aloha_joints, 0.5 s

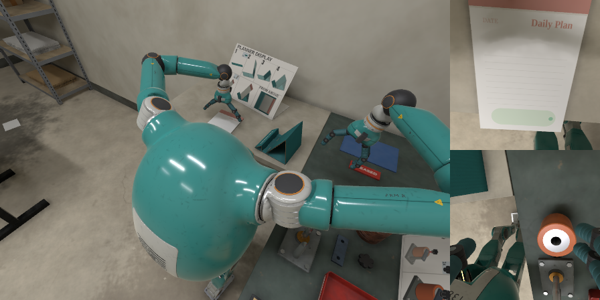R joints 100 93 -75 114 -60 85 -46, 382 -280 1092, -2 24 -97, 0 -97 -24, 104, tips 0 -61 145, 12 60 147, -12 60 147. L joints 79 75 -71 108 -88 82 -31, 437 286 932, -1 0 -100, 15 -99 0, 126, tips 0 101 128, 12 -101 130, -12 -101 129. Torso joints 480. Base. Camera -276 -271 1633, 55 41 -73, 63 -78 4
[1.372, 1.316, -1.237, 1.887, -1.533, 1.433, -0.545, 1.00, 0.000, 0.101, 0.128, 0.012, -0.101, 0.130, -0.012, -0.101, 0.129, 1.744, 1.623, -1.304, 1.989, -1.043, 1.476, -0.811, 0.83, 0.000, -0.061, 0.145, 0.012, 0.060, 0.147, -0.012, 0.060, 0.147, 0.480, 0.000, 0.000, 0.000]

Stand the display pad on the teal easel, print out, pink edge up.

[1.321, 1.291, -1.258, 1.884, -1.589, 1.382, -0.542, 1.00, 0.000, 0.089, 0.137, 0.012, -0.088, 0.138, -0.012, -0.088, 0.137, 1.743, 1.623, -1.304, 1.989, -1.043, 1.476, -0.811, 0.82, 0.000, -0.061, 0.146, 0.012, 0.060, 0.146, -0.012, 0.060, 0.147, 0.480, 0.000, 0.000, 0.000]
